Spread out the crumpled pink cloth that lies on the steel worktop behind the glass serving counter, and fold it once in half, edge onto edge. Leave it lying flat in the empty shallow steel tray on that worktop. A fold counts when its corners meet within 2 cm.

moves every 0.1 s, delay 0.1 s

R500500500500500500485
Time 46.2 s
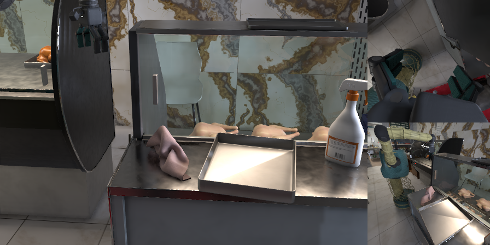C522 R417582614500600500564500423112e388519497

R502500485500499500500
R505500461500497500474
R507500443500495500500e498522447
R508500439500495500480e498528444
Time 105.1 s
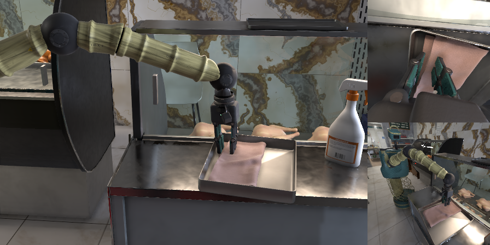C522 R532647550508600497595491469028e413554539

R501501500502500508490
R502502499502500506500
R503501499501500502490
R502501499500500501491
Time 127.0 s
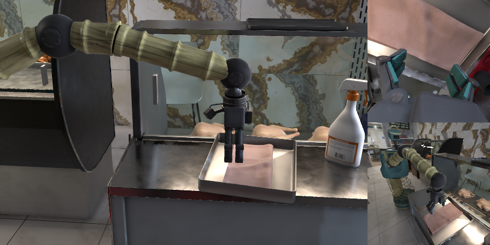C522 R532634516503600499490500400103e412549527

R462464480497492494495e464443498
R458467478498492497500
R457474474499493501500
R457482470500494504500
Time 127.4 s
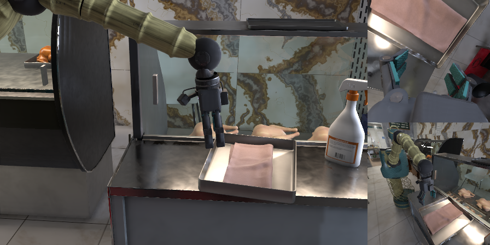C522 R515619507513599497502497400098e395523527

R454486469500494506495
R451484471500494506500
R450482472500494506500
R451482472500494506497
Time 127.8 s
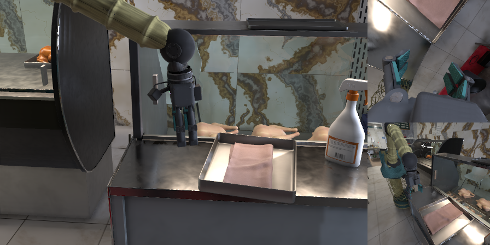C522 R496612494507600499511498401093e381508518

R457485475500494506500
R475492484
R493499495500499502500
hold
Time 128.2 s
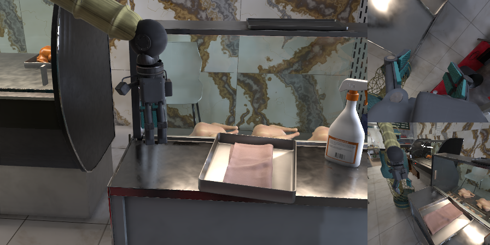C522 R478605484501600500519500402090e370500510

hold
hold
R499498500
R500499500
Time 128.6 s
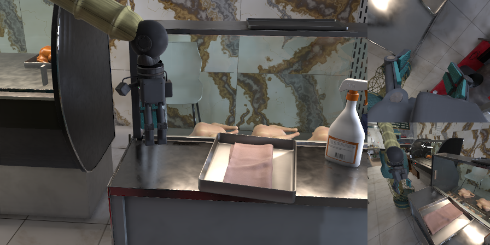C522 R478606484500600500519500402090e370500510

R500500500
hold
hold
hold
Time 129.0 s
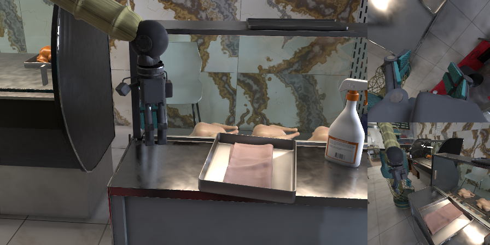C522 R479606484500600500519500402090e370500510

R500499501
hold
hold
hold
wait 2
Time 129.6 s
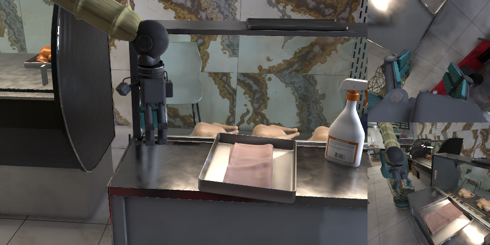C522 R479606484500600500519500402090e370500510

hold
hold
hold
hold
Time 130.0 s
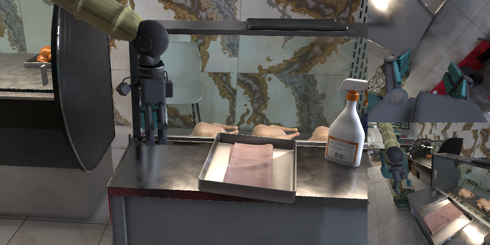C522 R479606484500600500519500402090e370500510

hold
hold
hold
hold
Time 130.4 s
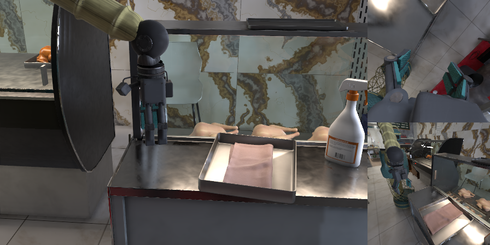C522 R479606484500600500519500402090e370500510

done
